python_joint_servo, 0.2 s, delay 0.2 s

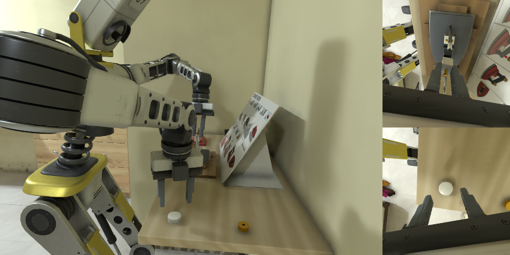R joints 107 65 -120 136 -92 70 -39, 298 -212 61, -3 10 -99, 95 30 0, 55. L joints 114 56 -117 123 -72 67 138, 351 166 119, -6 -23 -97, 98 -22 -1, 19. Torso joints 381. Base. Camera 340 -710 363, -2 97 -24, 100 2 2
right.servo_j([1.862, 1.139, -2.091, 2.366, -1.601, 1.224, -0.689])
right.gripper.move(0.055)
left.servo_j([1.998, 0.971, -2.045, 2.150, -1.259, 1.166, 2.403])
left.gripper.move(0.019)
torso.move(0.381)
base.move(0.000, 0.000, 0.000)

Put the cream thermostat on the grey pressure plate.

right.servo_j([1.862, 1.139, -2.091, 2.366, -1.600, 1.224, -0.690])
left.servo_j([1.920, 0.950, -2.098, 2.174, -1.403, 1.038, 2.595])
left.gripper.move(0.001)
